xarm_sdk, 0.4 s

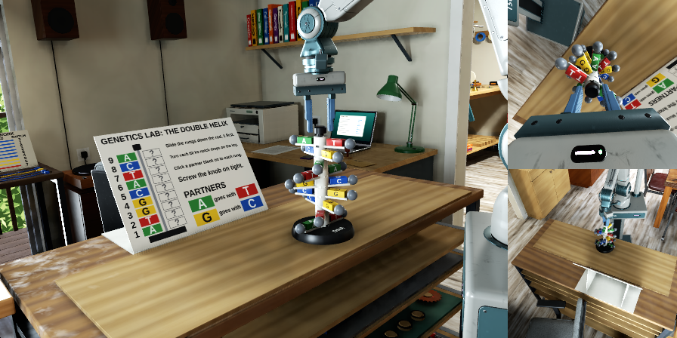R 478 -157 267, 0 -1 -100, 90 44 0, 36. Camera 182 803 401, 43 -88 -22, -90 -43 -6
arm.set_servo_cartesian([477.9, -157.2, 266.7, -179.8, 0.3, 115.9])
arm.set_gripper_position(278)

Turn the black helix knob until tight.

arm.set_servo_cartesian([477.8, -157.5, 266.6, -179.9, 0.3, 119.2])
arm.set_gripper_position(0)
